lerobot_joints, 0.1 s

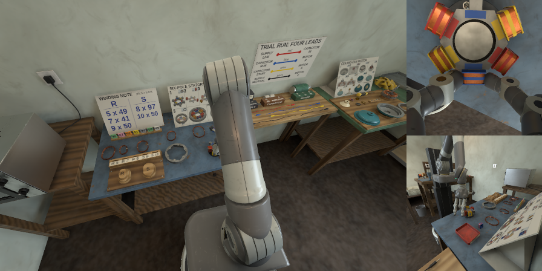R joints -7 39 -20 116 18 30 17, 541 -86 63, 4 -3 -100, 56 -83 4, 23, tips 0 -26 175, 30 94 176, 0 21 177, -30 95 176. Torso joints 805. Base. Camera 15 141 870, 63 -13 -77, -20 -98 0
{"j1.pos": -7.3, "j2.pos": 39.4, "j3.pos": -19.7, "j4.pos": 116.0, "j5.pos": 18.0, "j6.pos": 30.4, "j7.pos": 17.1, "grip.pos": 15, "thumb_x.pos": 0.0, "thumb_y.pos": -25.6, "thumb_z.pos": 174.9, "index_x.pos": 30.3, "index_y.pos": 94.5, "index_z.pos": 176.2, "middle_x.pos": 0.0, "middle_y.pos": 21.1, "middle_z.pos": 177.0, "ring_x.pos": -30.3, "ring_y.pos": 95.4, "ring_z.pos": 175.8, "t1.pos": 805.1, "forward.pos": 0.0, "left.pos": 0.0, "turn_left.pos": 0.0}

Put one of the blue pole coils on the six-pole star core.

{"j1.pos": -7.3, "j2.pos": 39.4, "j3.pos": -19.6, "j4.pos": 115.9, "j5.pos": 18.1, "j6.pos": 30.4, "j7.pos": 17.2, "grip.pos": 7, "thumb_x.pos": 0.0, "thumb_y.pos": -26.6, "thumb_z.pos": 174.9, "index_x.pos": 30.3, "index_y.pos": 94.4, "index_z.pos": 176.2, "middle_x.pos": 0.0, "middle_y.pos": 22.1, "middle_z.pos": 176.9, "ring_x.pos": -30.3, "ring_y.pos": 95.2, "ring_z.pos": 175.9, "t1.pos": 805.1, "forward.pos": 0.0, "left.pos": 0.0, "turn_left.pos": 0.0}
